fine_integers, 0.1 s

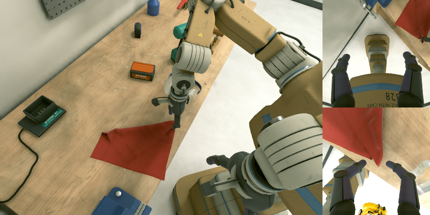R 333 -313 63, 0 1 -100, -12 -99 -1, 48, tips 0 -32 146, 0 32 147. L 347 5 277, 0 0 -100, 0 -100 0, 126, tips 0 75 146, 0 -74 147. Camera 536 38 709, -22 -52 -82, -96 27 9
33335,-31310,6269,-31299,1814,-3,4767,0,-3243,14595,0,3184,14655,34680,476,27693,-31403,6,21,12610,0,7457,14601,0,-7409,14653

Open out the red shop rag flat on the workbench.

34359,-31069,7640,-31145,3373,81,4812,0,-3218,14591,0,3259,14646,34679,454,27689,-31414,4,5,12610,0,7457,14601,0,-7409,14653
